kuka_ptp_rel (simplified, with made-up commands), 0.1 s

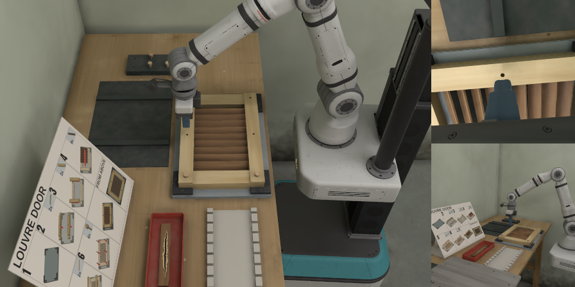R joints -14 16 110 0 54 11, 514 111 84, 0 0 -100, 5 -100 0, 0. Torso joints 380. Base. Camera 374 1135 1175, 3 -66 -75, -100 -5 0

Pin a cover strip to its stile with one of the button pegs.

PTP_REL {A1 0.61, A2 -0.02, A3 0.01, A4 -0.02, A5 0.01, A6 -0.60}
GRIP(26.0)
